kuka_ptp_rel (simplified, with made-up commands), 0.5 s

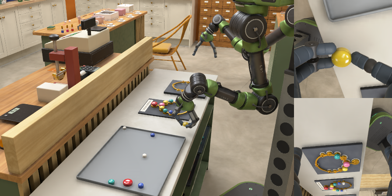R joints 9 42 76 35 -93 153, 700 -231 992, -14 22 -97, -84 -54 0, 126, tips 0 -75 146, 12 74 147, -12 74 147. L joints 63 -25 141 26 -90 137, 225 412 866, -8 -1 -100, 97 24 -8, 19, tips 0 19 129, 12 -18 130, -12 -18 130. Torso joints 595. Base. Camera -712 1380 1608, 72 -57 -41, -62 -79 0

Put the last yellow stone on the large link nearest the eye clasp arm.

L: PTP_REL {A1 -2.05, A2 -0.26, A3 0.36, A4 -0.20, A5 0.01, A6 0.23}
L: GRIP(4.6)
